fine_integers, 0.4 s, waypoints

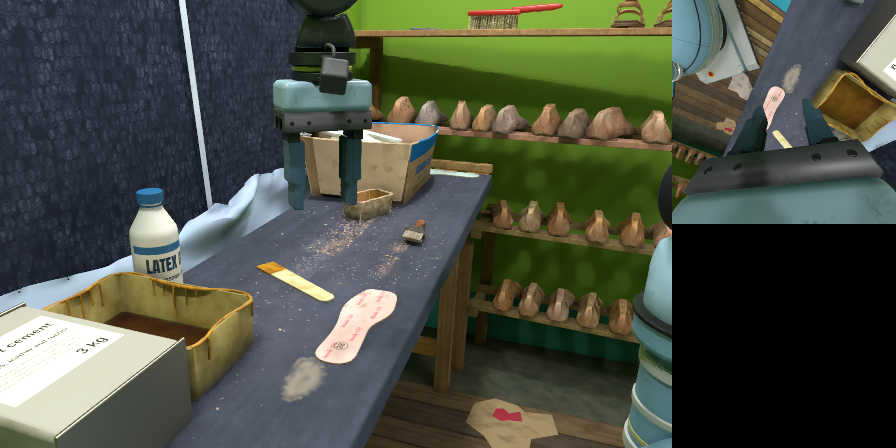R 309 497 244, 0 0 -100, 8 100 0, 50. Camera -236 721 403, 87 -38 -31, -40 -91 0
30866,49661,24397,-1305,-31357,-36,5040

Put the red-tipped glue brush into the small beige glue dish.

41624,39650,20598,-3411,-31216,-43,5040
